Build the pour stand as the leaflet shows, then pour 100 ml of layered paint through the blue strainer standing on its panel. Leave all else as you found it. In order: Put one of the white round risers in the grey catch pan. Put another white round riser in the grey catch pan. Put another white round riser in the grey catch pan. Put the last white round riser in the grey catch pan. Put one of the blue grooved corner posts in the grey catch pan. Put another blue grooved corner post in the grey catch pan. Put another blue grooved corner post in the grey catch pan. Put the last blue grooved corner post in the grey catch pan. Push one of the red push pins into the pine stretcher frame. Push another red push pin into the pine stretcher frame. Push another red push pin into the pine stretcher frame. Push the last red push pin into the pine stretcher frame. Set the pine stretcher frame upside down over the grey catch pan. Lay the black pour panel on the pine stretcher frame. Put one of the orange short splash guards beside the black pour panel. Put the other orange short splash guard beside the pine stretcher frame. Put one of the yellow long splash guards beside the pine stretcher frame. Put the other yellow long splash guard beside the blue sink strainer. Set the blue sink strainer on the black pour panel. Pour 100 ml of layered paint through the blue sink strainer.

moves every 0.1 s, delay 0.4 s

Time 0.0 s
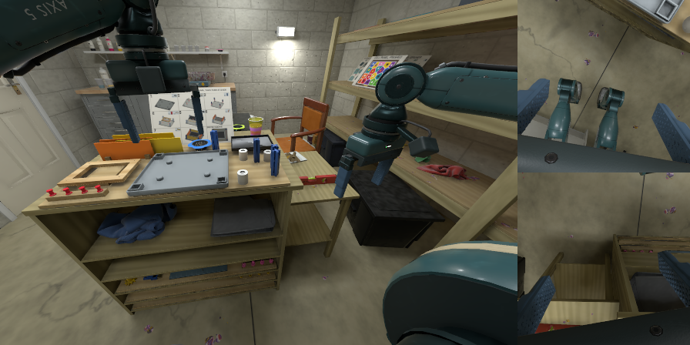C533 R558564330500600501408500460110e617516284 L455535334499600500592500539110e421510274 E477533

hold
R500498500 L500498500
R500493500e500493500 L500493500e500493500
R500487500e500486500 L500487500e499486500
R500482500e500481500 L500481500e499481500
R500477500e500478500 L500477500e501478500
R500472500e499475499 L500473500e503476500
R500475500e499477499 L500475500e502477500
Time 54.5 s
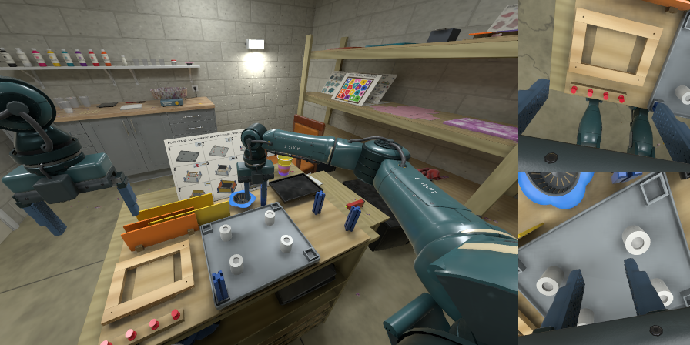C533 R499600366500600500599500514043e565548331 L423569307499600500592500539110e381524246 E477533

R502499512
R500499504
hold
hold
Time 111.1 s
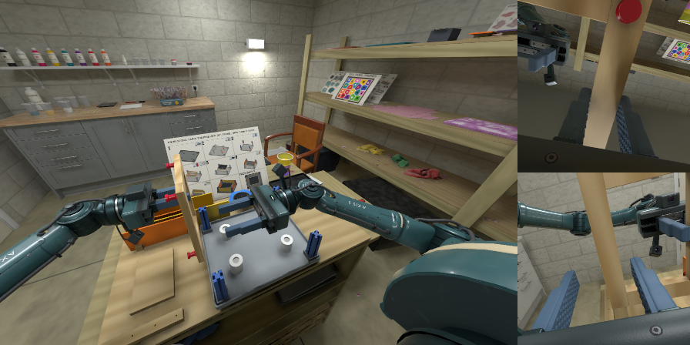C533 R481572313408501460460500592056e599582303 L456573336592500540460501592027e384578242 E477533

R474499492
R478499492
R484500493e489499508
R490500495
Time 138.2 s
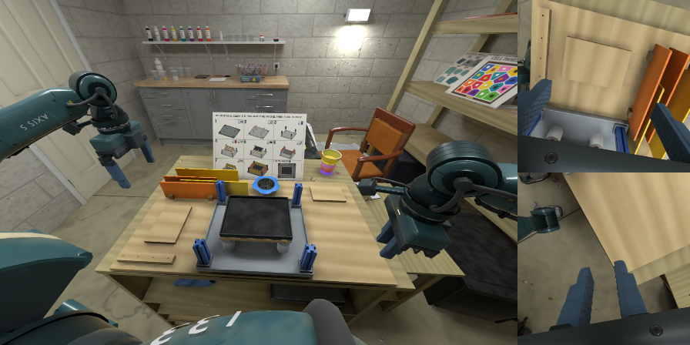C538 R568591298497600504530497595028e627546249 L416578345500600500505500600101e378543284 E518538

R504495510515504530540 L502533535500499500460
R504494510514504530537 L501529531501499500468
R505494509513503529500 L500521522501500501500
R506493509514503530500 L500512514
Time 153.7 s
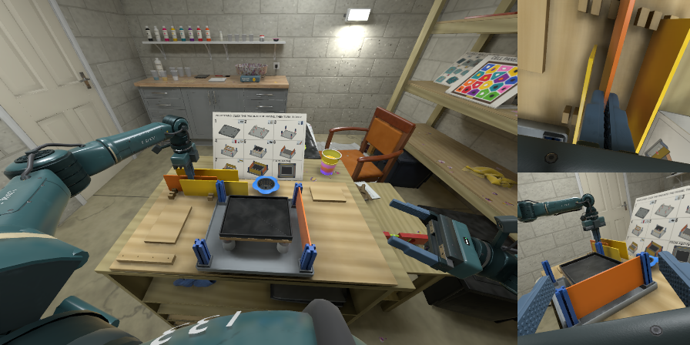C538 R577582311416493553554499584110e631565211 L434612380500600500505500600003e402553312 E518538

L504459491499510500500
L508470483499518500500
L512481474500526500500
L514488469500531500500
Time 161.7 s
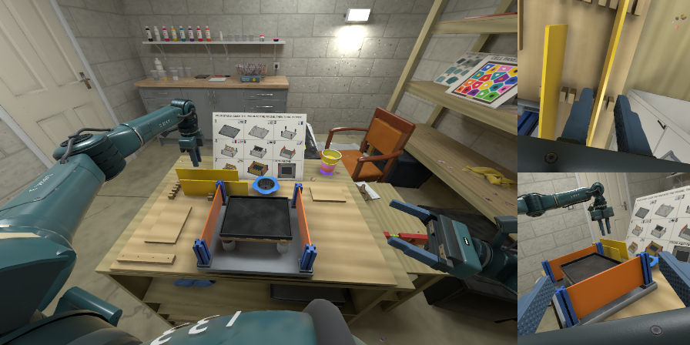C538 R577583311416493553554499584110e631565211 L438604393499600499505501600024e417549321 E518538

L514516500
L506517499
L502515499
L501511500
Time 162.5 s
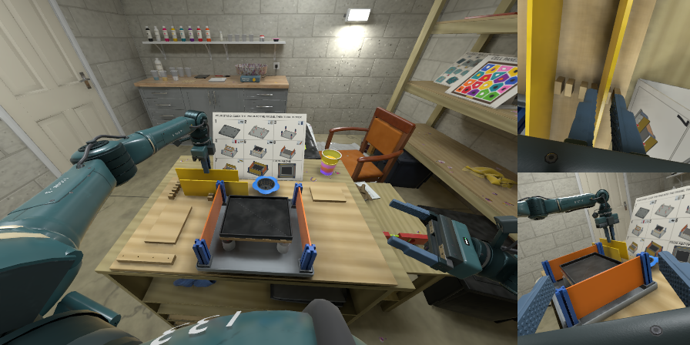C538 R577583311416493553554499584110e631565211 L447614393499600500506500600016e421554322 E518538

hold
hold
hold
L500500500
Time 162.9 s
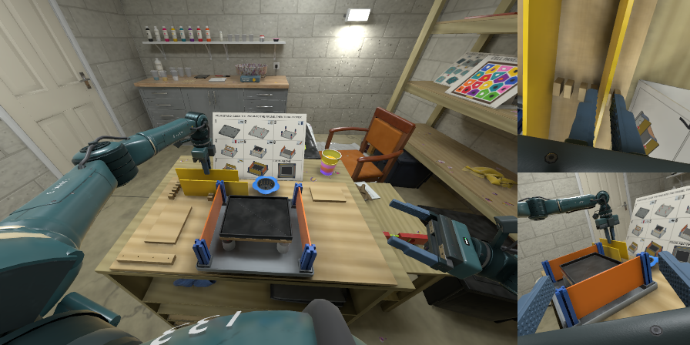C538 R577583311416493553554499584110e631565211 L447614393499600500506500600011e421554322 E518538

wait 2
L500494500
L501487499
L504475494
L507465488
L511458482
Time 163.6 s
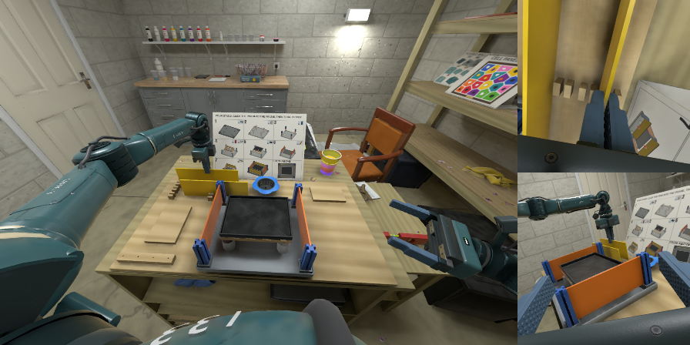C538 R577583311416493553554499584110e631565211 L447614393499600500506500600003e422554322 E518538

L515456477
L517456474
L518460472
L522471467
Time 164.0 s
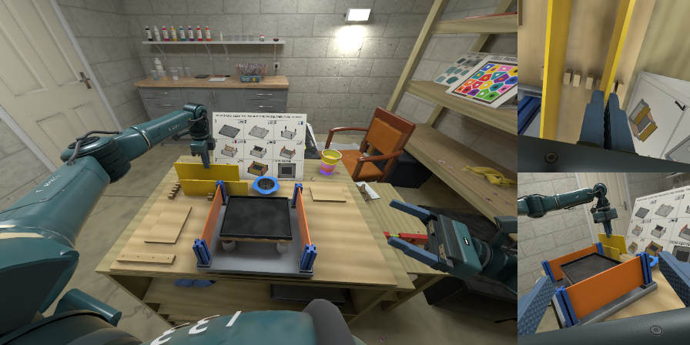C538 R577583311416493553553499584110e631565211 L448604390499600500506500600003e418550321 E518538

L525481462
L528491458
L530498455
L531501454
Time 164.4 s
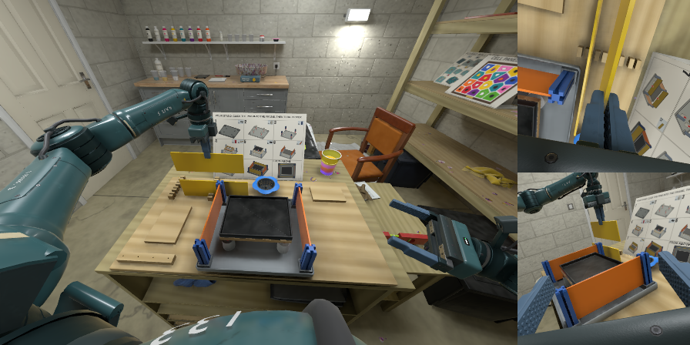C538 R577583311416493553553499584110e631565211 L456586379499600501506499600003e412544319 E518538

L531501454
L531501454e505495503
Re501498500 L531501454e508489504
L531501454e514493507
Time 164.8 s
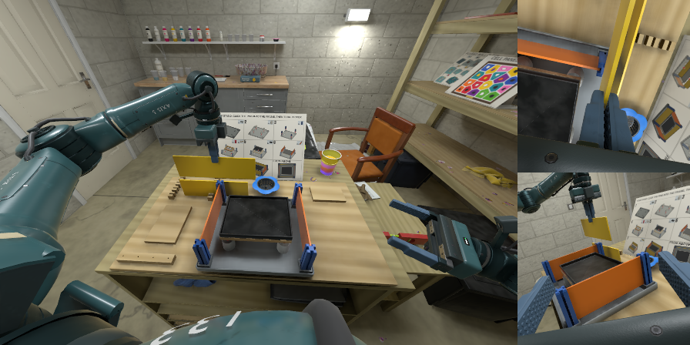C538 R577583311416493553553499584110e631565211 L468580361499600501506499600003e409544317 E518538

L531503454e519500509
L531505455e522501510
L529506457e525501510
L522505467e522501508
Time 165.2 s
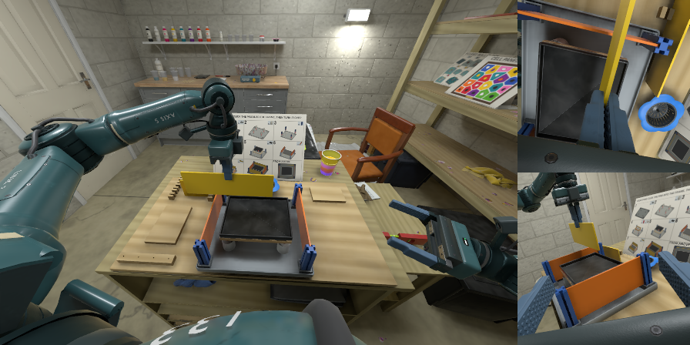C538 R577583311416493553553499584110e631564211 L481581341500600501506499600003e411542318 E518538

L515503478e515499505
L507502489
hold
L500500500
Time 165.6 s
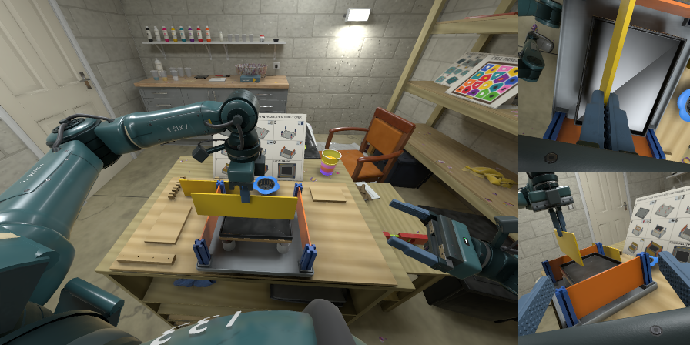C538 R577583311416493553554499584110e631564211 L494582322500600501506499600003e420542323 E518538

L500500500500499500500
hold
hold
L500499494
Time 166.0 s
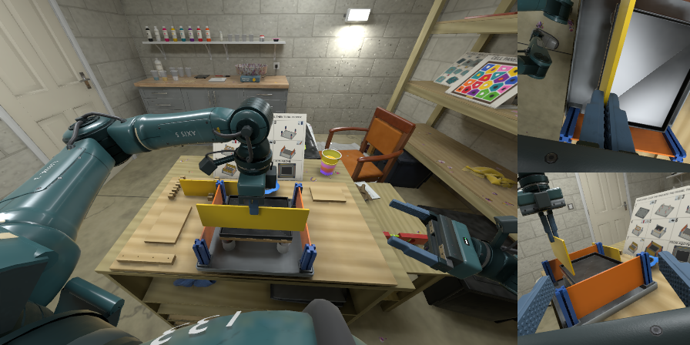C538 R577583311416493553554499584110e631564211 L498583316500600500506500600003e424542324 E518538

L501499488500501498500
L501500484500500497500
L501500482499500497500
L501500483499500498500
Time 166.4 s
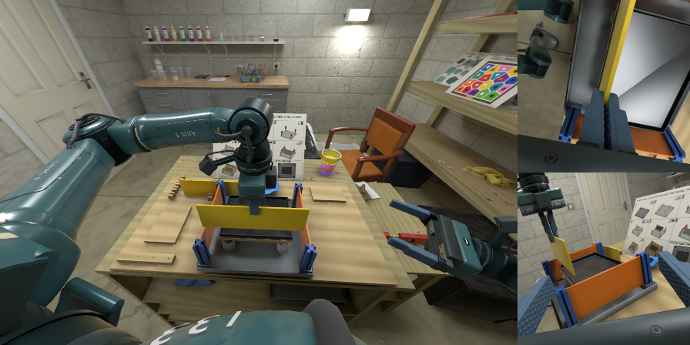C538 R577583311416493553554499584110e631564211 L498583315500600500505500600003e424542324 E518538

L500502486500500498500
L500504492
L499505497
L499506500
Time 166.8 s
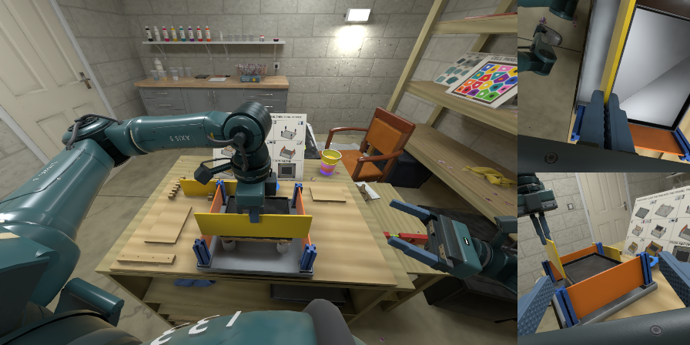C538 R577583311416493553554499584110e631564211 L498583309504600500505500600003e424542324 E518538

L499506500500500501500
L501505500500500503500
L503505500500500505500
L503506500
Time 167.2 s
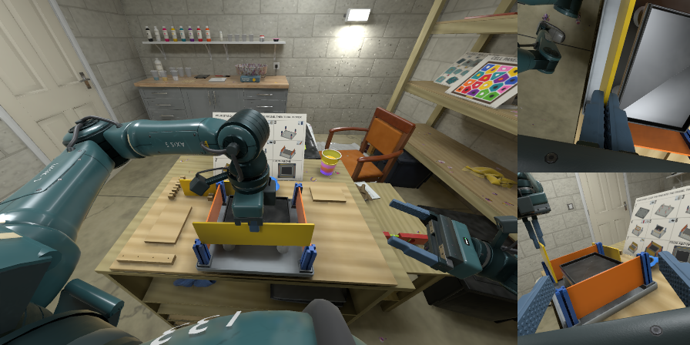C538 R577583311416493553554499584110e631564211 L498585305506600500505500600003e424543324 E518538

L501507500
L500505500
hold
hold
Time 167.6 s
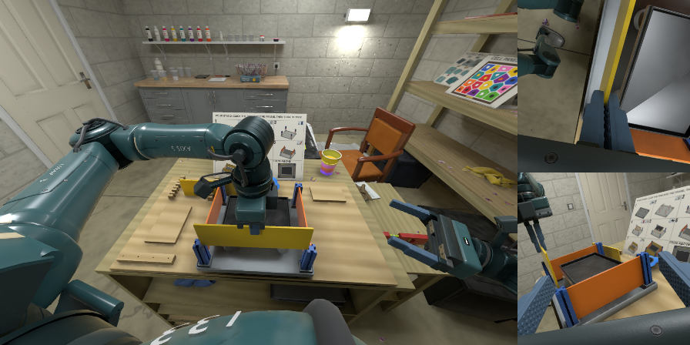C538 R577583311416493553554499584110e631564211 L499587305502600500505500600003e426544325 E518538

hold
L500507500
L500515500
L499525500
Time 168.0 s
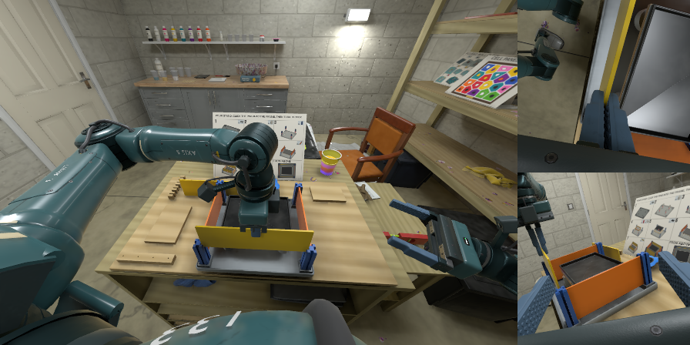C538 R577583311416493553554499584110e631564211 L499589305501600500505500600003e427545325 E518538

L499531500
L500531500
L500526500
L500517500
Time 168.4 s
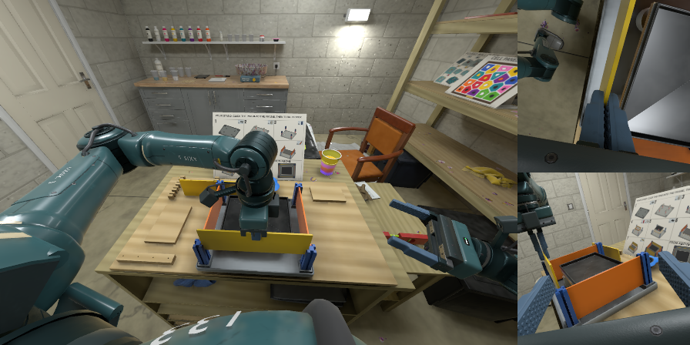C538 R577583311416493553554499584110e631564211 L499594305501600500505500600003e427547325 E518538

L500509500
hold
L500501500
hold
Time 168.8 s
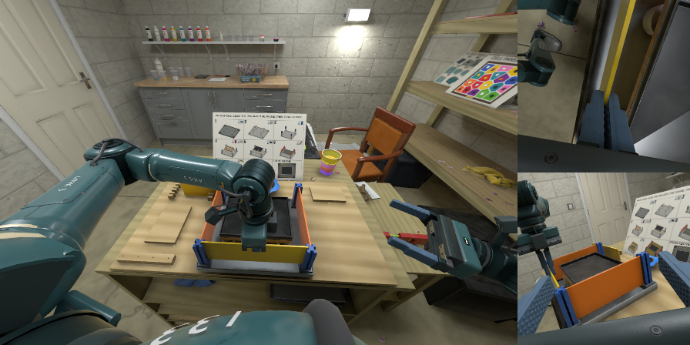C538 R577583311416493553554499584110e631564211 L499606305501600500505500600003e426554324 E518538

hold
L500501500500500500514
L500501500500500500513
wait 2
L500499500
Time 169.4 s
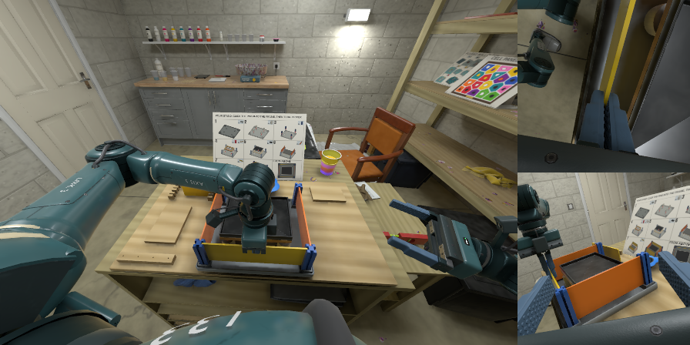C538 R577583311416493553554499584110e631564211 L499608305501600500505500600003e426555324 E518538

L500497500
L500491500
L500481500
L497475505500500500508
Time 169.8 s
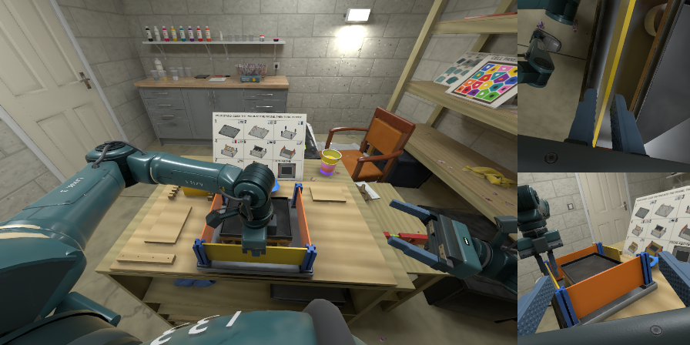C538 R577583311416493553554499584110e631564211 L499608305501600500505500600016e426555323 E518538

L491475513
L483481523
L476490533
L472497539
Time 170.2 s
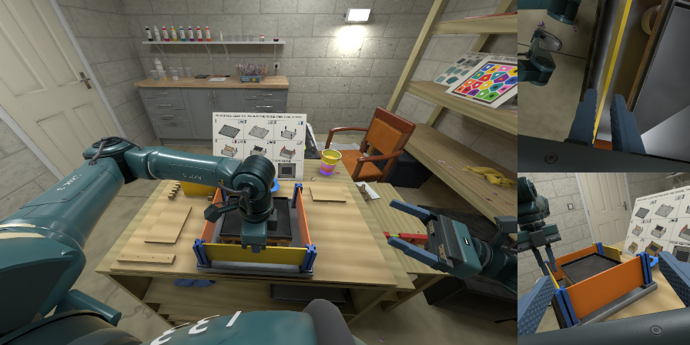C538 R577583311416493553554499584110e631564211 L499602305501600500505500600017e426553324 E518538

L471500541e473493487
L470500542e476494487
L470499542
L470500541
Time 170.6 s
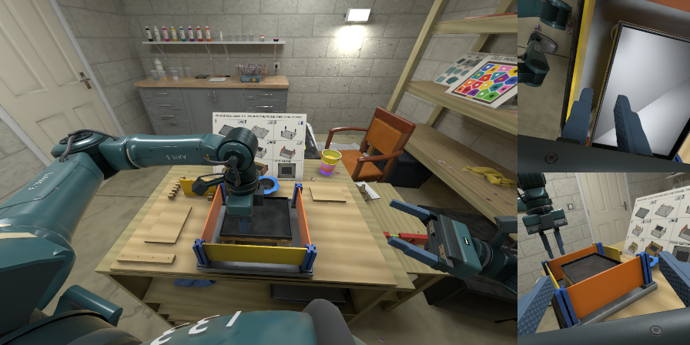C538 R577583311416493553554499584110e631564211 L491595317501600500505500600024e417548321 E518538

L470501542
L471500542
L471499541
L470501541
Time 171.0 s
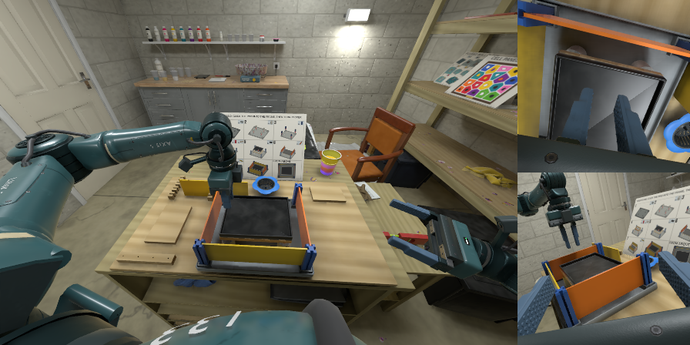C538 R577583311416493553554499584110e632564211 L477596335501600500505500600024e406547315 E518538

L471505541501501501500
L473511539
L474517537
L479517531
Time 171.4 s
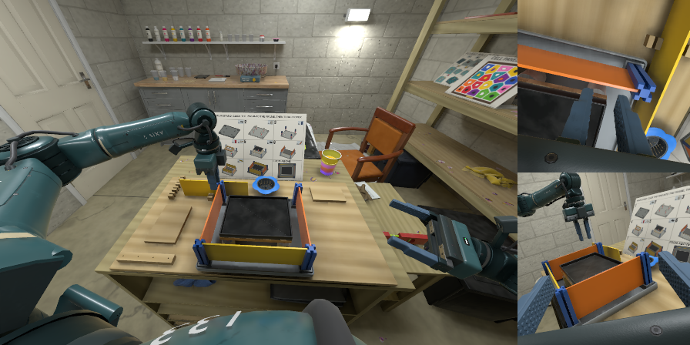C538 R577583311416493553554499584110e631564211 L464596354500600499505500600024e402547312 E518538

L485513522
L492508513
hold
L499501501
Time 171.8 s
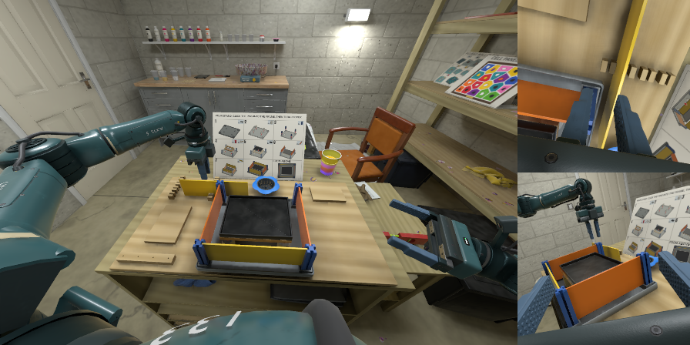C538 R577583311416493553554499584110e631564211 L452601370499600499506501600024e403548313 E518538

L500500500
hold
L503501499500500500492
L509504499
L515508498
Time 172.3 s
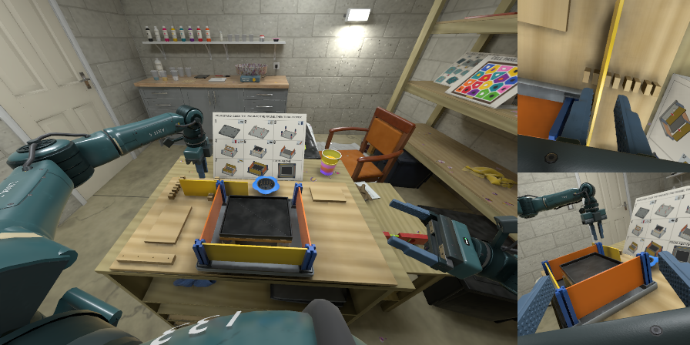C538 R577583311416493553554499584110e631564211 L449604375499600500506500600024e405549314 E518538

L519512497500499500500
L517515498
L510517499
L504517499
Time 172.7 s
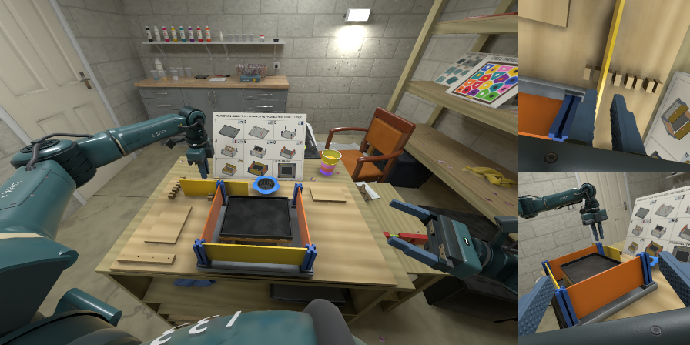C538 R577583311416493553554499584110e631564211 L451605375499600500506500600016e406549315 E518538

L501513500
L500508500
hold
hold
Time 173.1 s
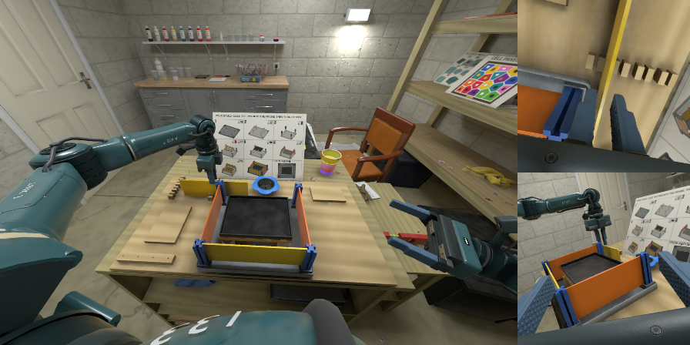C538 R577583311416493553554499584110e631564211 L457612374499600500506500600016e409552317 E518538

L500500500500500499484
hold
L500500500500500500500
hold
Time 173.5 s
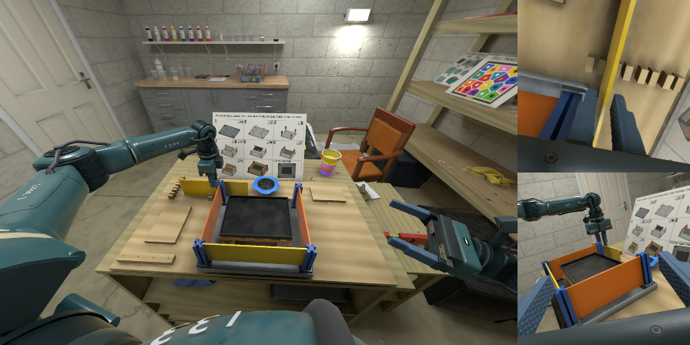C538 R577583311416493553554499584110e631564211 L457615374499600500505500600016e409554317 E518538

hold
hold
hold
hold
L500495500
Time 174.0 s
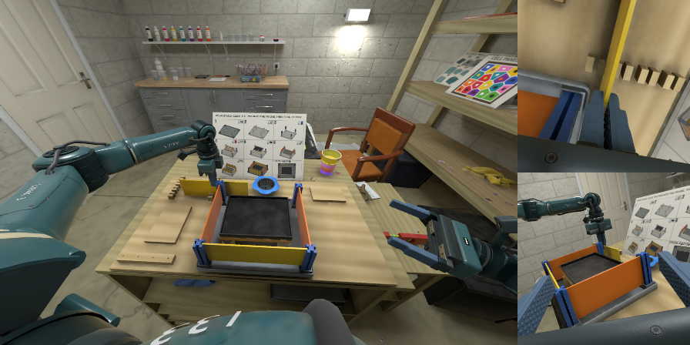C538 R577583311416493553554499584110e631564211 L457615374500600500505500600003e409554316 E518538

L501489500
L507482500e503491503
L515476500e508488506
L527474499
L537475499
L541475499
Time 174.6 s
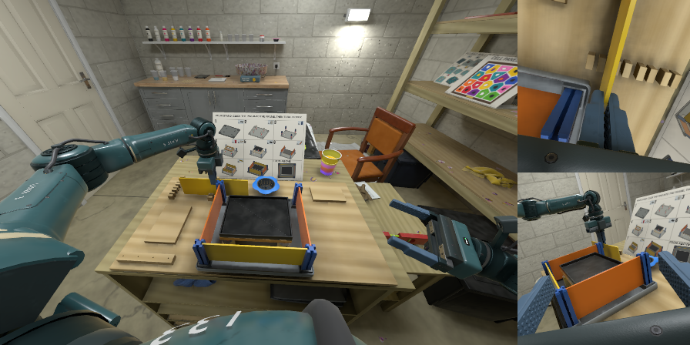C538 R577583311416493553554499584110e631564211 L458612374500600500505500600003e409553316 E518538

L543475499
L543475499
L543476499
L541476499
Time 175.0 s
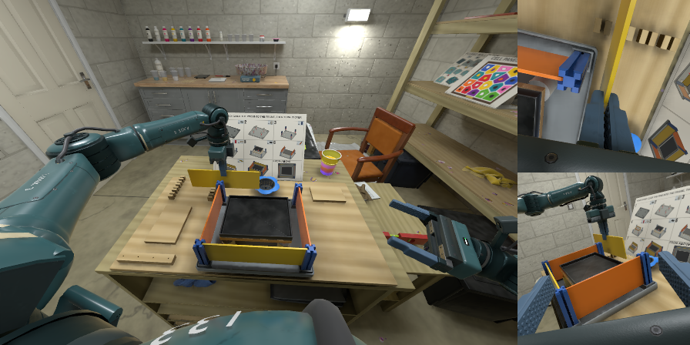C538 R577583311416493553554499584110e631564211 L471601374500600500505500600003e415549320 E518538

L538478499
L530483499
L520489500
L509495500
